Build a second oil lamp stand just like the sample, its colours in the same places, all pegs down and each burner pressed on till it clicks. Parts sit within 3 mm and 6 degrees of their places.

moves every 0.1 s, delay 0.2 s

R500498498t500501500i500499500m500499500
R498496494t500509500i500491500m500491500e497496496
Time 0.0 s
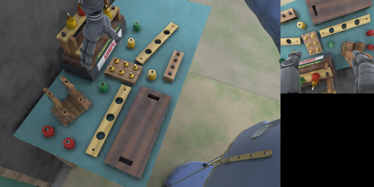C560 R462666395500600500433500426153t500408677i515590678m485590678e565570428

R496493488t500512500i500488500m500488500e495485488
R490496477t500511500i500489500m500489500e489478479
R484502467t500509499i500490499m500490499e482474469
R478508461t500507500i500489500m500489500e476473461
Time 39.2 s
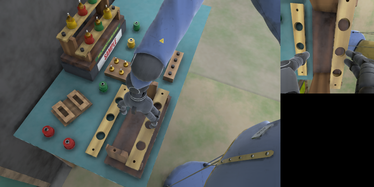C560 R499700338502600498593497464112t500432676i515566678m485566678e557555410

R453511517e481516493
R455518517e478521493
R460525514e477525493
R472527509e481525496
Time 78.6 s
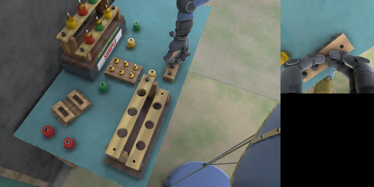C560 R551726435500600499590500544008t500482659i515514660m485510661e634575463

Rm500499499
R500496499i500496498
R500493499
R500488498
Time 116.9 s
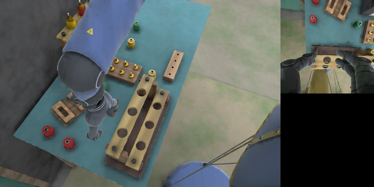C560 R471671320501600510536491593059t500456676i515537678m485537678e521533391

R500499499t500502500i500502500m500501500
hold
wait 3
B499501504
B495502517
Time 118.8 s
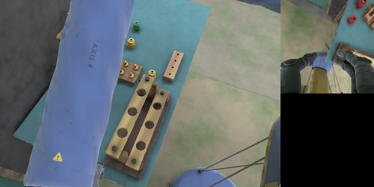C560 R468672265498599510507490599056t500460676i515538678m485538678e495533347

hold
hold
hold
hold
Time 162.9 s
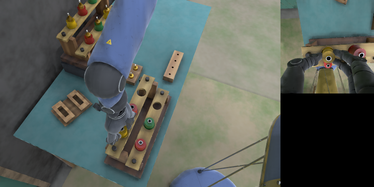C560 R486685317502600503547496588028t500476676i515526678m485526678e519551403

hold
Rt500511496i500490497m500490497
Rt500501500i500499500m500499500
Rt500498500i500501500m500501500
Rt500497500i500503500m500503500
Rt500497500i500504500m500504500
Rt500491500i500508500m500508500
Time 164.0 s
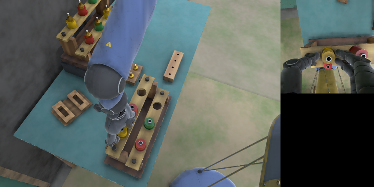C560 R485686317502600503547496588050t500464676i515536678m485536678e519552403

R501494498
R500487498
R500478503500501500500
R501471511500503500500e512480511
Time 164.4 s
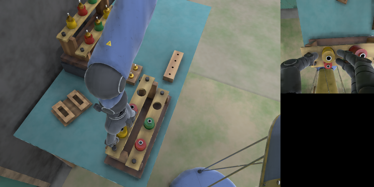C560 R486684317502600503547496588056t500460676i515538678m485538678e519551403

R502472524500506500500
R502482539500509500500
R503493548500510499500
R502500551500511499500
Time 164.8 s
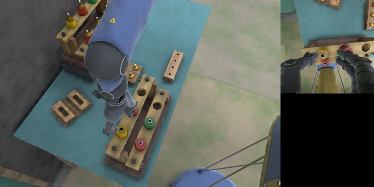C560 R486674324502600503553497585056t500460676i515538678m485538678e524543408

R501505550500511500500e533504530
R502508549500511500500e532505527
R503510549501511500500
R503511548501511501500
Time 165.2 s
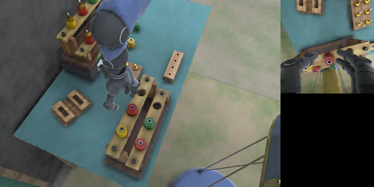C560 R486675347503600502566497575056t500460676i515538678m485538678e539543423

R502512549500511501500
R502512550500511500500
R502512549500511500500e528508518
R502511548501511501500e524507514
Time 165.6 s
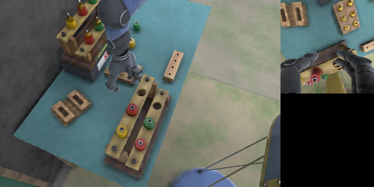C560 R486681369503600501578497563056t500460676i515538678m485538678e553547434

R503510548501510501500e525508514
R503511547500510500500
R502511549500511500500
R502511549501511501500
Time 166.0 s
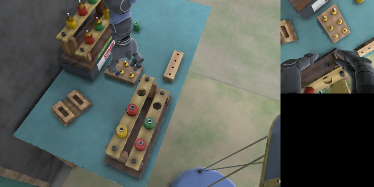C560 R487687391503600500587498549056t500460676i515538678m485538678e564550441

R503512549501511501500
R503512549501511501500e516510507
R502510548501511501500e512508505
R502510547501511501500e510510504
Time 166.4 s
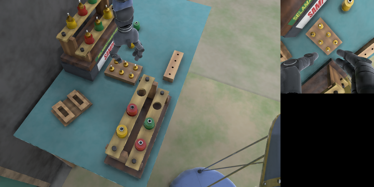C560 R487693414503600499594498534056t500460676i515538678m485538678e574555446

R503511549501511501500e510511504
R504512549501510500500e506512503
R502510549501511501500e505512503
R501510549501511501500e501513501
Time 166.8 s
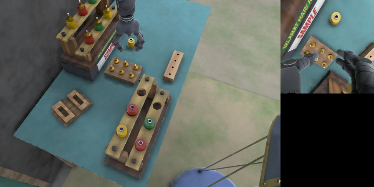C560 R488699436502600499598498518056t500460676i515538678m485538678e579558448

R503512547501511500500e499515500
R503511548501511501500e497514499
R503512541501509501500
R501513530501507501500
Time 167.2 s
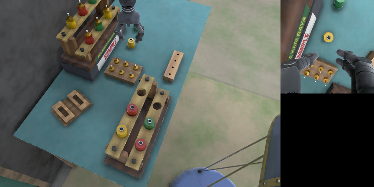C560 R488705458502600499600498501056t500460676i515538678m485538678e580562449

R502515516
R501508505
R500503499
R500500497
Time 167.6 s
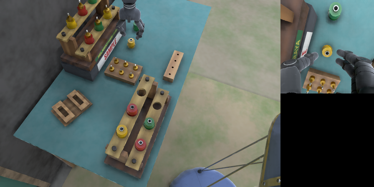C560 R488711470501600498600499493056t500460676i515538678m485538678e579568448

hold
hold
R500498499500501500500
hold
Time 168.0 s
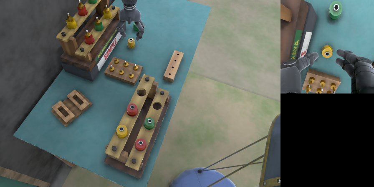C560 R488712470501600499600499493056t500460676i515538678m485538678e579568448

hold
R500507497
R500516496
R501518496
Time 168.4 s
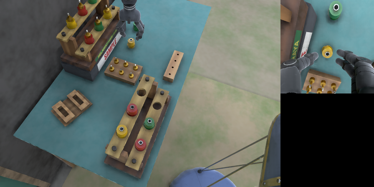C560 R488713470501600499600499492056t500460676i515538678m485538678e579569448

R501514498
R501509498
R501505498
hold
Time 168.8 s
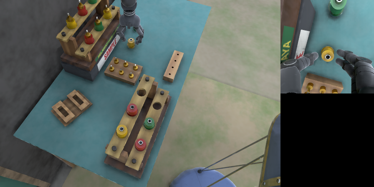C560 R488721469501600499600499492056t500460676i515538678m485538678e576573447

R500498499
R500498499
hold
Rt500504500i500496500m500496500
Rt500511500i500488500m500488500
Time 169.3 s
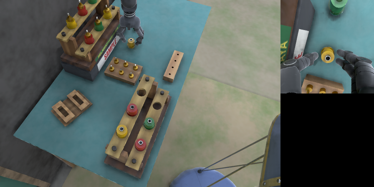C560 R488722469501600499600499492056t500460676i515538678m485538678e576575446

Rt500511500i500488500m500488500
Rt500511500i500488500m500488500
Rt500500501i500499500m500499500
Rt500506499i500495499m500495499
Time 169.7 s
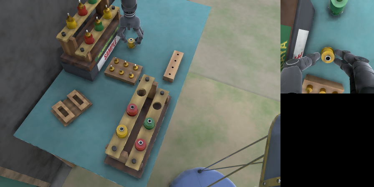C560 R488722469501600499600499492039t500469676i515530678m485530678e576575446

Rt500514495i500489496m500490496
Rt500523491i500482494m500482494
R501496498t500522491i500482494
R501491498t500522491i500481494m500482494
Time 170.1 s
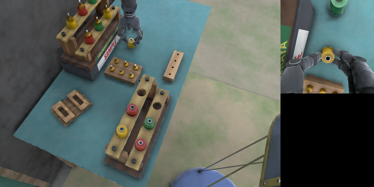C560 R488723469501600499600499492030t500473676i515525678m485525677e576575446

R500485497500499500500
R499479488500497500500
R497475476500495500500
R495472464500492500500
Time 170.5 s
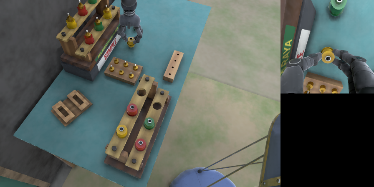C560 R488719468501600499600499493028t500474676i515525678m485524677e577573447

R495473454500489499500e496483498
R497474450500488499500e494484499
R498474449500488499500e494485499
R501474451499488499500
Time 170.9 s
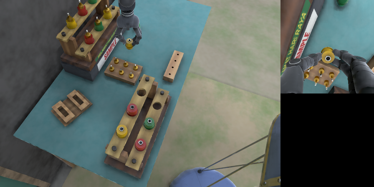C560 R486708451501600500600499507028t500474676i515525678m485524677e579565448

R501472451499488499500
R505475451499488499500
R505472450499488499500
R508473452499488499500e495486497
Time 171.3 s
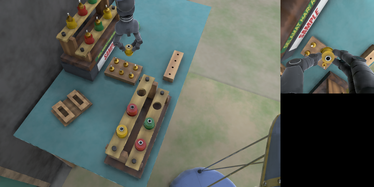C560 R487697430502600500597499525028t500474676i515525678m485524677e579558448

R510473451499488499500e495485497
R512473452499488499500e497487498
R514473453500488499500e495488497
R518476452500487499500e494488496
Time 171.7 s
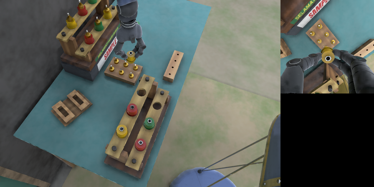C560 R491685409501600500591499542028t500474676i515525678m485524677e578551447

R519477452499487499500
R522480453499487498500
R524482453499487499500
R526487453499487499500e493494496
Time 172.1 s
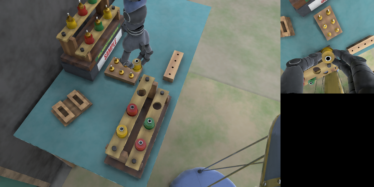C560 R499676389502600501580498559028t500474676i515525678m485524677e576544446

R529494454500487499500e488496494
R530504456500488499500e485504494
R530514458500488499500e484512495
R526529467499490499500e484523495
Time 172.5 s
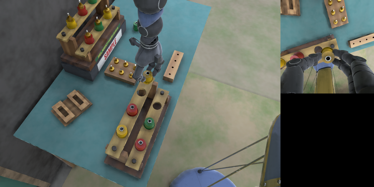C560 R511672370502600502567497574028t500474676i515525678m485524677e572541444

R519539477499493499500
R511538487
R506532493500499500500
R503520497
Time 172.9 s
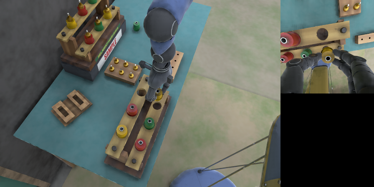C560 R521686357503600502557497582028t500474676i515525678m485524677e563549440

R501510498
R501503498
R501500498
hold
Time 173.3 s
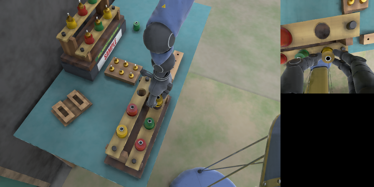C560 R522695357503600502556497583028t500474676i515525678m485524677e561557440

hold
R501504497500500501500
R502508496
R502508497501500501500
R501505498e499504500
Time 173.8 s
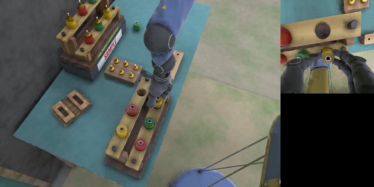C560 R522696356502600502556497583028t500474676i515525678m485524677e561559440

R500504498e500503500
R500503498e501503501
hold
hold
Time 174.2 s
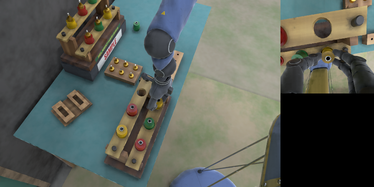C560 R523699356501600503556497582028t500474676i515525678m485524677e559561439

hold
R500503499
R499507498
R500506498
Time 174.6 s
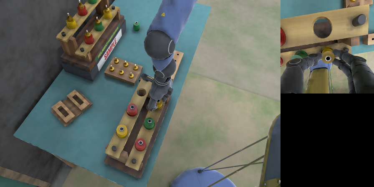C560 R523700356501600502556497582028t500474676i515525678m485524677e559561439

R500503499
R501501499
hold
hold
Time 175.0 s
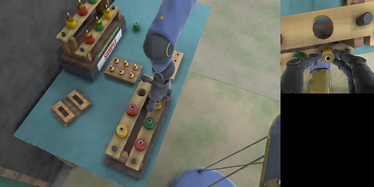C560 R522703356501600502557497582028t500474675i515525678m485524677e559563439

Rt500511497i500490497m500491498
Rt500500501i500499500m500499500
Rt500498500i500501500m500501500
Rt500498500i500503500m500503500
Rt500497499i500504500m500504500
Rt500492500i500509500m500509500
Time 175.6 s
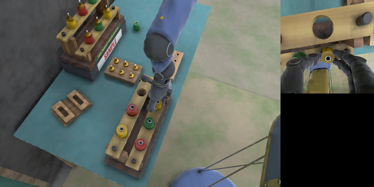C560 R522703356501600502557497582031t500472676i515526678m485525678e559563439

Rt500488500i500511500m500511500
Rt500491500
Rt500495500
hold
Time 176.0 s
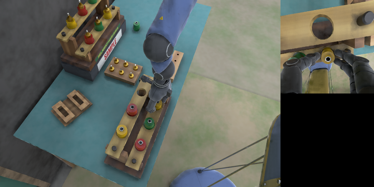C560 R522703356501600502557497582046t500465676i515533678m485533678e559564439

R500494498
R500487498
R500476501500501500500
R498465506500502500500
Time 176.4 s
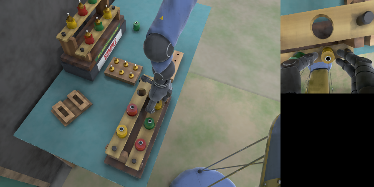C560 R522703356501600502557497582056t500460676i515538678m485538678e559563439

R494461516500504500500e520472509
R490463529500507500500
R486469539500510500500
R485479545500512499500
